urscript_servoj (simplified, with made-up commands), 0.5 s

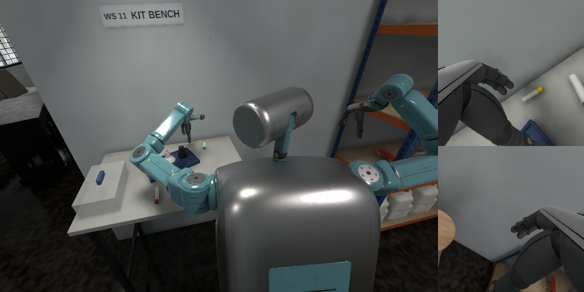R joints 134 89 -62 125 -81 103 -143, 415 -386 223, 0 0 -100, 100 0 0, 96, tips 15 -12 123, 21 106 124, 4 106 125. L joints 101 48 -61 90 54 -91 51, 680 324 90, -1 0 -100, -95 -30 1, 88, tips 15 5 124, 24 -98 125, 6 -98 125. Torso joints 105. Base. Camera -272 187 616, 85 -3 -53, -6 -100 -4
right: servoj([2.3437, 1.5485, -1.0771, 2.1813, -1.4155, 1.7976, -2.4927])
right: rq_move(0)
right: set_thumb([0.015, -0.012, 0.123])
right: set_index([0.021, 0.106, 0.124])
right: set_middle([0.004, 0.106, 0.125])
left: servoj([1.7692, 0.8428, -1.0612, 1.5786, 0.9412, -1.5838, 0.8834])
left: rq_move(21)
left: set_thumb([0.015, 0.005, 0.124])
left: set_index([0.024, -0.098, 0.125])
left: set_middle([0.006, -0.098, 0.125])
set_torso([0.105])
set_base([0.000, 0.000, 0.0000])

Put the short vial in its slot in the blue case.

right: servoj([2.3411, 1.5506, -1.0795, 2.1829, -1.4165, 1.7938, -2.4931])
left: servoj([1.7283, 0.7943, -1.0945, 1.4765, 0.9204, -1.4588, 0.8223])
left: rq_move(23)
set_torso([0.106])
set_base([0.000, 0.000, 0.0001])
